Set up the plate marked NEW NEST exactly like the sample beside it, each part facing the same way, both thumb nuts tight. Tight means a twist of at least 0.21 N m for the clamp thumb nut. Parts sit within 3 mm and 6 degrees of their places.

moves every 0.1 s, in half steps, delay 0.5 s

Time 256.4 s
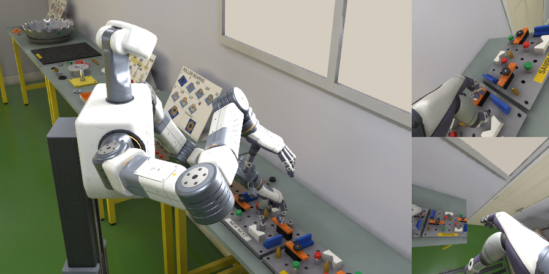C526 R540666540500600500600500501096t515488623i521606624m504606625r487607622l472604602e499633459 L555753605502600500400502491037t515479625i524428625m506427625r490460566l478461560e477722666

L500472502500502500500e490510486
Le471530459
Le457544439
Le455542433
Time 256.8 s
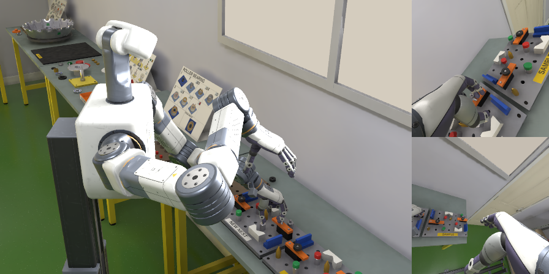C526 R540666540500600500600500501096t515488623i521606624m504606625r487607622l472604602e499633459 L554753605501600500400501491037t515479625i524428625m506427625r490460566l478461560e477722666

Le457538429
L492490516500504500500t500501500i500498500m500499500e461526457
L481474548500510500500e466508513
L468468581500516498500m500499500
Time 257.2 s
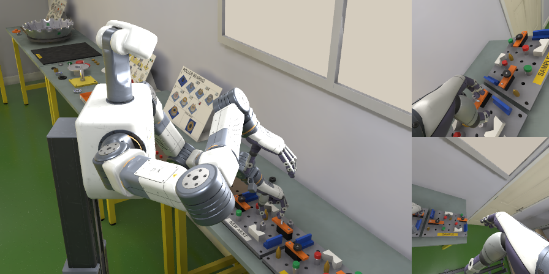C526 R540666540500600500600500501096t515488623i521606624m504606625r487607622l472604602e499633459 L554749605501600500400501492037t515479625i524428625m506427625r490460566l478461560e473726660

L462476603500518498500
L456492611500518500500
L456500611500518500500
L456508611500518500500
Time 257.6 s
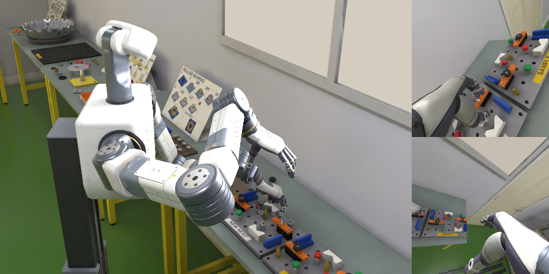C526 R540666539500600500600500501096t515488623i521606624m504606625r487607622l472604602e499633459 L553747608501600499400501494038t515480625i524426625m506427625r490460566l478461560e465731653

L458510611500518500500
L458512611500518502500
L458514611500518502500
L456514613500520500500
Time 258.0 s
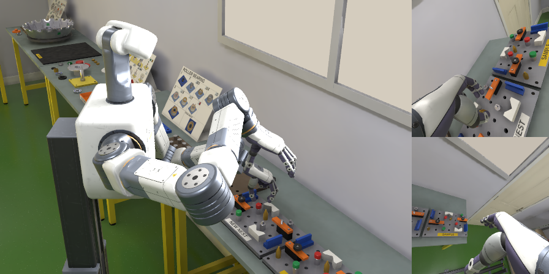C526 R540666540500600500600500501096t515488623i521606624m504606625r487607622l472604602e499633459 L546744626502600500400502505039t515480625i524426625m506426625r490460566l478461560e458728666

L458514611500520500500
L458512611500518500500
L458512609500518500500e441424545
L458512611500518500500e447432535
